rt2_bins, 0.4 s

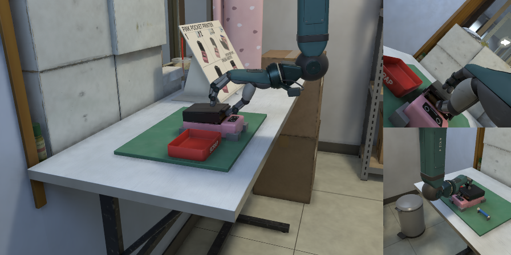R 590 123 832, 57 11 -82, 80 16 58, 30, tips 15 24 124, 21 69 126, 4 69 125. Camera 332 937 1074, 37 -87 -33, -92 -38 -3

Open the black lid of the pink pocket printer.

0 165 128 170 121 164 125 175 129 128 128 128 128 128 128 128 128
